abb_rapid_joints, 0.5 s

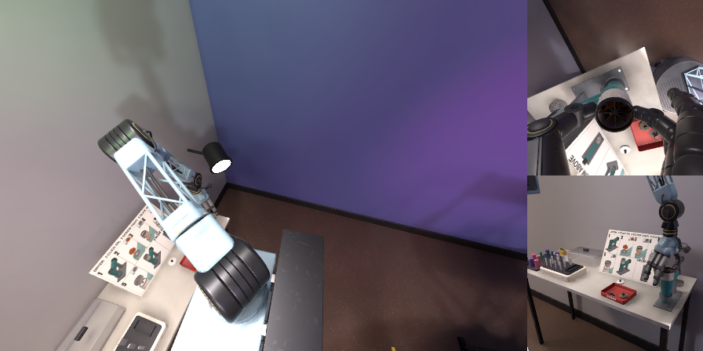R joints 31 70 -23 97 58 26 116, 486 -484 174, 0 0 -100, -86 50 0, 51, tips 0 -39 165, 30 95 176, 0 35 164, -30 95 176. Torso joints 883. Camera -43 125 1234, 15 -67 -73, -98 -21 0
MoveAbsJ [30.7,70.0,-23.1,97.3,58.0,25.6,116.0], vmax, fine, tool0;
g_MoveTo 50.8;
Set_thumb [0.0,-38.7,165.3];
Set_index [30.3,94.5,176.1];
Set_middle [0.0,35.4,164.1];
Set_ring [-30.3,95.0,176.0];
Set_torso [883.2];

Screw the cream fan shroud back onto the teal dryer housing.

MoveAbsJ [30.3,70.1,-23.5,97.3,58.3,26.0,117.4], vmax, fine, tool0;
g_MoveTo 52.7;
Set_thumb [0.0,-40.4,167.6];
Set_index [30.3,94.4,176.1];
Set_middle [0.0,36.2,166.6];
